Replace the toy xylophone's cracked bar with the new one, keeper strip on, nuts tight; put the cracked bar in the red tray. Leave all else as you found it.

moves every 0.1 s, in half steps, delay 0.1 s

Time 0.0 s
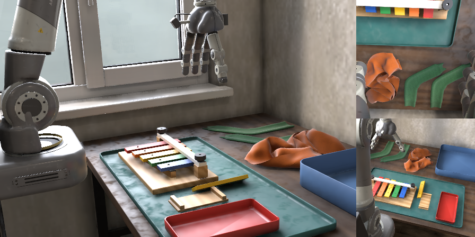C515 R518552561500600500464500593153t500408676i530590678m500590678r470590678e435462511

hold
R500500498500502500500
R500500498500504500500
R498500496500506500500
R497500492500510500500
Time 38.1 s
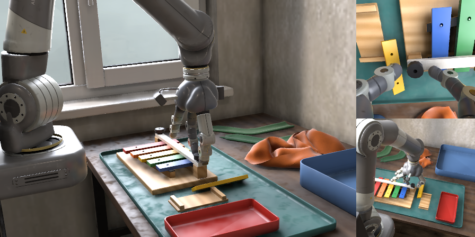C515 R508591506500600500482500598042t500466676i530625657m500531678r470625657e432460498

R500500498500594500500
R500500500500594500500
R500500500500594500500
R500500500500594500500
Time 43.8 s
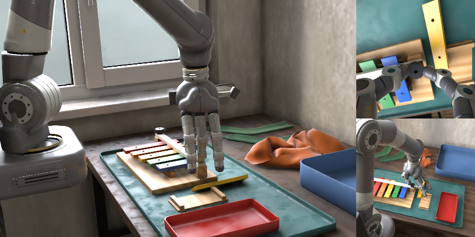C515 R507592506500600500527500404021t500477675i530600674m500521678r470600674e431460500

R500498500500406500500
R500498500500408500500r500498501
R500500500500406500500
R500500500502406500500
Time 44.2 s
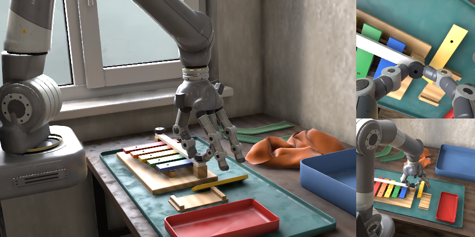C515 R507592506500600500584500446021t500477675i530597676m500521678r470596676e431460500

R500498500502408500500
R500498500500408500500
R500500502498406500500
R500500502500406500500
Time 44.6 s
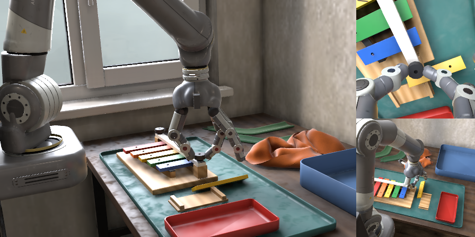C515 R508592505500600500599500515021t500477675i530597676m500521678r470595676e431460499

R500500502500406502500
R500500502500408502500
R498500502500408500500
R498500500500406500500
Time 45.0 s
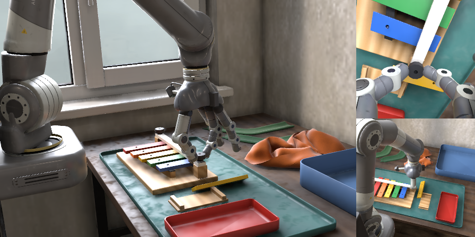C515 R508592506500600500565500576021t500477675i530597676m500521678r470595676e431460499

R498498500500406500500
R498498500500408500500
R498498500500406500500
R498498502498406500500e501500490
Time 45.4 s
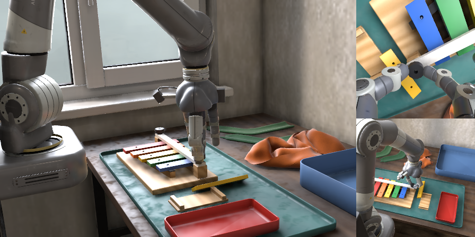C515 R508592506500600500498500600021t500477676i530597676m500521678r470595676e431460499

R500498502498408500500
R500500500500406500500
R500500500500406500500
R500498500500420500500
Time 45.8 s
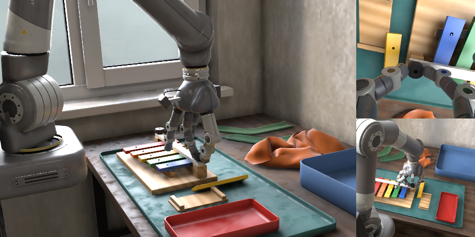C515 R508592506500600500440500580021t500477676i530597676m500521678r470595676e432460497

R500500500500438500500
R500500500500462500500
hold
R500500500500498500500
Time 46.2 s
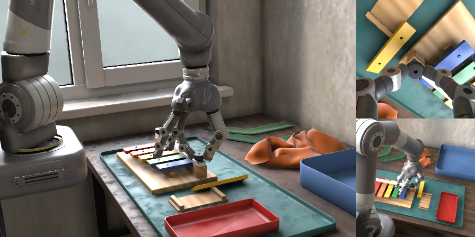C515 R508592506500600500410500543021t500477676i530597676m500521678r470595676e432460497

hold
Rt500518493m500473488
Rt500509497m500487495
Rt500499500m500500501
Rt500498500m500501500
Rt500497500m500502500
Rt500497500m500503500
Rt500491500i500509495m500509500r500510495
Rt500492500i500516491r500517491
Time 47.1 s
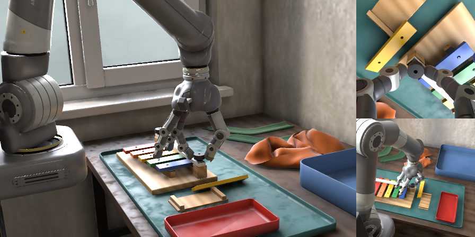C515 R508592506500600500409500542028t500473676i530597676m500525678r470595676e432460497

Rt500494500i500516490m500506500r500522486
Ri500513491m500502500
Ri500507495r500512490
R500500500500514500500i500508494r500508493
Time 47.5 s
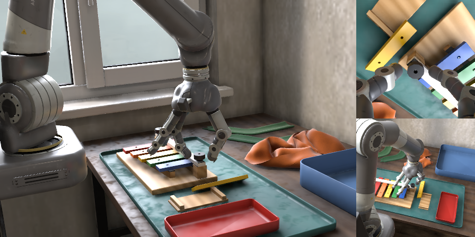C515 R508592506500600500409500542042t500466676i530613667m500532678r470617663e432460497

R500498500500534500500r500506495
R502498500500558500500i500506495
R502500500500580500500i500505495
R500502500500592500500i500505495
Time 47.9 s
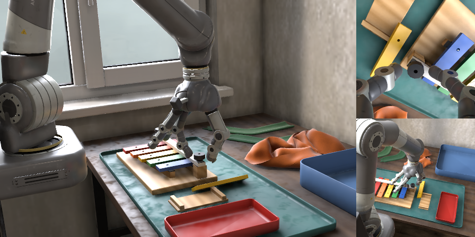C515 R508591506500600500428500570042t500466676i530621661m500532678r470624657e432460497

R500500500500594500500
R500500500500594500500i500503497
R500500500500594500500i500503497
R498500500500594500500i500503497
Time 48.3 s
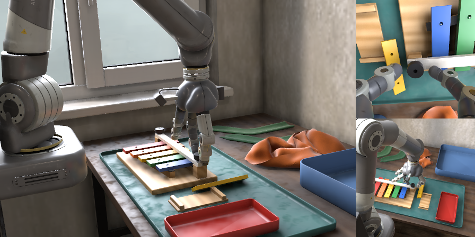C515 R508592506500600500493500600042t500466676i530620661m500532678r470624657e432460498

R498500500500594500500i500503497
R500500500500594500500i500503497
R500500498500594500500i500506494
R500500500500594500500
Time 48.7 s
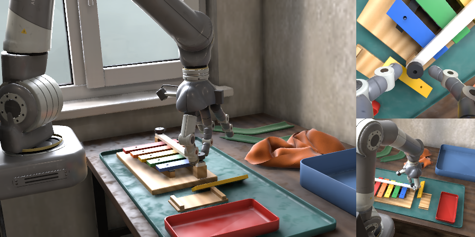C515 R508592506500600500561500579042t500466676i530617663m500532678r470624657e431460499

R500500500500596500500
R500500500500594500500
R500500500500594500500
R500498500500594500500
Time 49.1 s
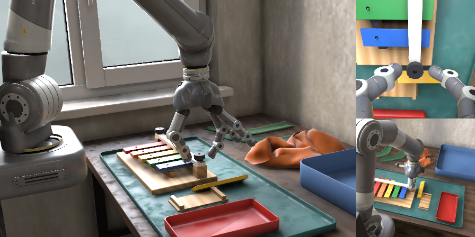C515 R508592505500600500598500518042t500466676i530619662m500532678r470624657e432460499

R500498500500594500500
R500500500500594500500
R500500500500594500500
R500500502500594498500
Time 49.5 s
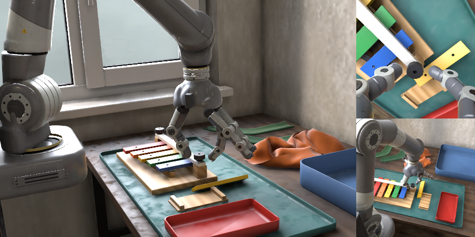C515 R507592505499600500585501448042t500466676i530619662m500532678r470624657e432460500

R500500502500594498500
R500500500500594500500
R500500500500594500500
R500500500500594500500
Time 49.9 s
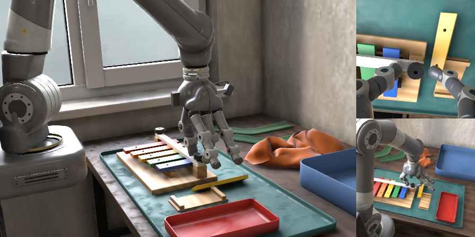C515 R507592506500600500529500404042t500466676i530619662m500532678r470624657e432460500

R498500500500596500500
R500500500500594500500
R500500500500594500500
R500500500500594500500
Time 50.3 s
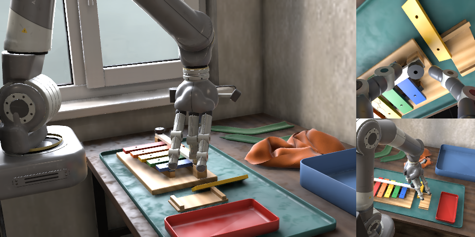C515 R507592506500600500457500410042t500466676i530619662m500532678r470624657e432460501

R500500500500594500500
R500500500500594500500
R500502500498590500500
R500502500498572500500
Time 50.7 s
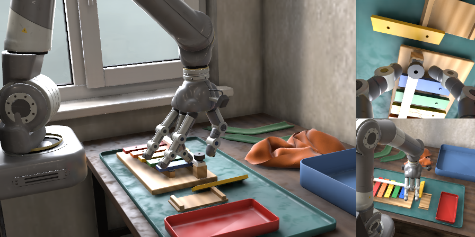C515 R507592506500600500408500461042t500466676i530619662m500532678r470624657e432460501

R500500500500550500500
R500498500500524500500
hold
R500500500
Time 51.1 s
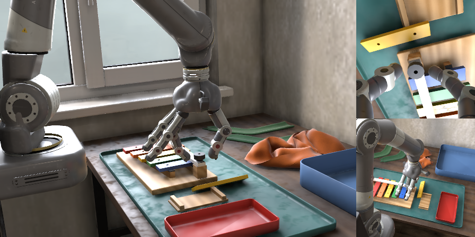C515 R508592506500600500400500491042t500466676i530619662m500532678r470624657e432460502

hold
Rt500505500m500495500
hold
Rt500505500m500495500
Rt500505500m500495500
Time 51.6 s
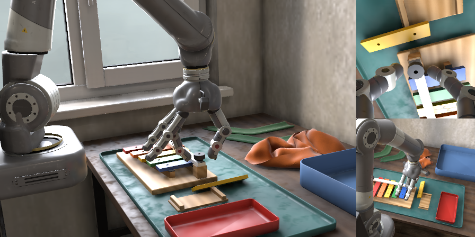C515 R508592506500600500400500491035t500470676i530619662m500528678r470624657e432460502

Rt500505500m500495500
Rt500505500m500495500
Rt500505500m500495500
Rt500505500m500499500
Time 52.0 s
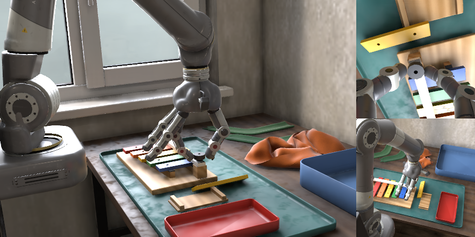C515 R508592506500600500400500491026t500474676i530619662m500523678r470624657e432460502

Rt500505498i500505495m500492497r500499501
Rt500511495i500502498m500481492r500495505
Rt500518492i500498502m500471487r500493506
Ri500495504m500471487r500493506
R500500500500494500500t500518493i500494504r500492506
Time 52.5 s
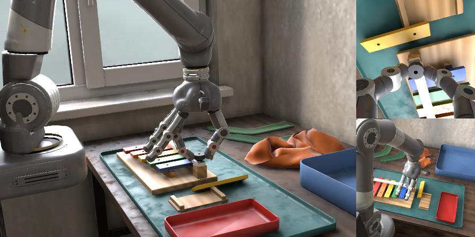C515 R508592506500600500400500491021t500477675i530616664m500521677r470619662e432460502

R500498500500476500500i500494504r500492506
R500498500500454500500i500494504r500492506
R500498500500430500500i500493505r500492505
R500498500502414500500i500493504r500492505
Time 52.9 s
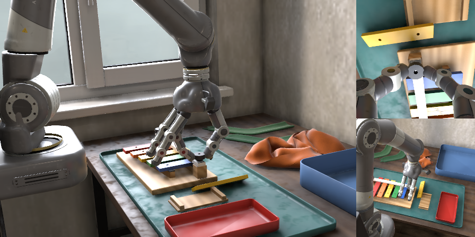C515 R507592506500600500406500466021t500477675i530609669m500521677r470611668e432460502

R500498500502408500500i500497502
R500498500500406498500i500500499r500494504
R500498500500406498500i500499500r500495503
R500498500500406500500e499500490
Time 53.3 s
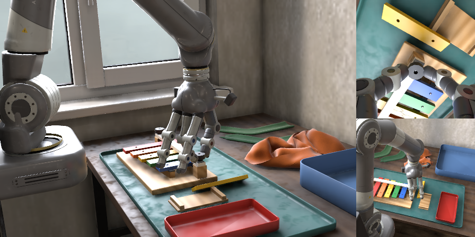C515 R507592506500600500451500413021t500477675i530604672m500521677r470603673e431460501

R500498500500408500500i500495503r500499500
R500498500500406500500i500494503
R500498500500406500500m500472488r500499500
R500498500500406500500r500497501
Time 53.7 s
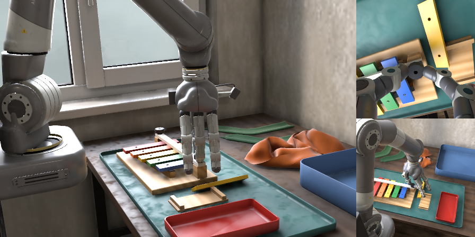C515 R507592506500600500512500401021t500477675i530600674m500521677r470600674e431460500

R500498500500406500500i500497501
R500498500500406500500r500497501
R502498500500408502500i500498501r500497501
R502498500500408502500
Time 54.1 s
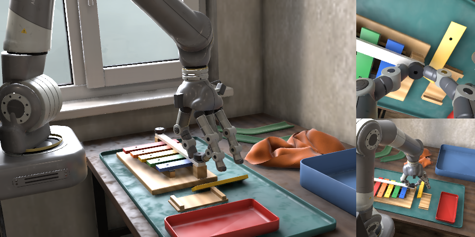C515 R507592506500600500580500440021t500477675i530595676m500521677r470596676e431460499

R502498500502406500500
R500498500502406500500
R500498500500406500500
R500498500500408500500
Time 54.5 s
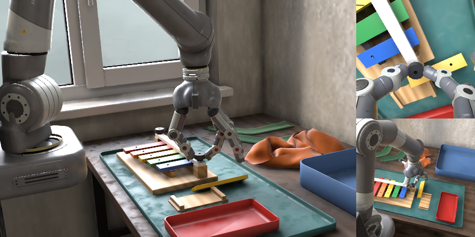C515 R508592506500600500600500508021t500477675i530595677m500521677r470595676e431460499

R500498500500408500500
R500498500500406500500
R498498500500406500500
R498498500500408500500
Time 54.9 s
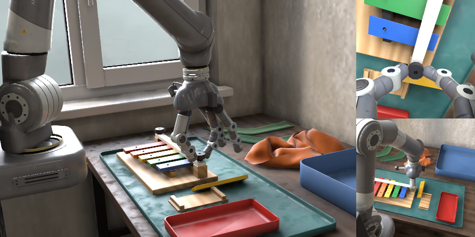C515 R508592506500600500576500565021t500477675i530595677m500521677r470595676e431460499

R500498500498408500500
R500498500498406500500
R500498500500406500500
R500498500500406500500
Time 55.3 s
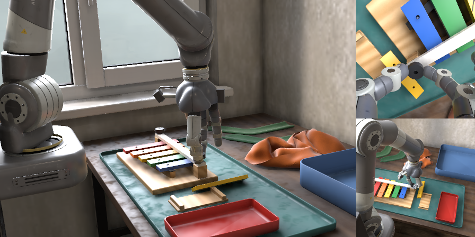C515 R508592506500600500514500599021t500477675i530595677m500521677r470595676e431460498

R500498500500408500500
R498498500498408500500
R498498500498406500500
R500498500500412500500
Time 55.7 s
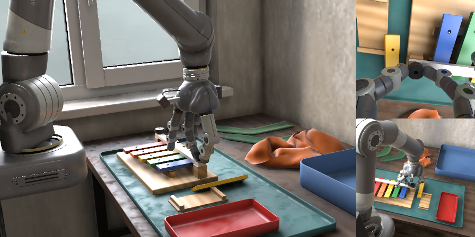C515 R508592506501600500438500579021t500477675i530595677m500521677r470595676e431460498

R500498500500430500500
R500498500500452500500
R500496500500478500500
R500494500
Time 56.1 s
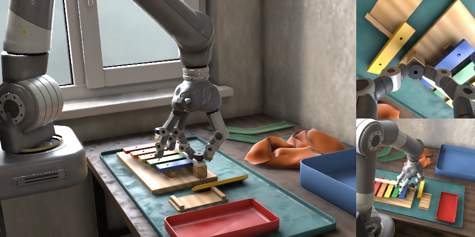C515 R508592506500600500410500544021t500477675i530595677m500521677r470595676e432460498

hold
hold
hold
R500500500
R500502500t500513495m500478492
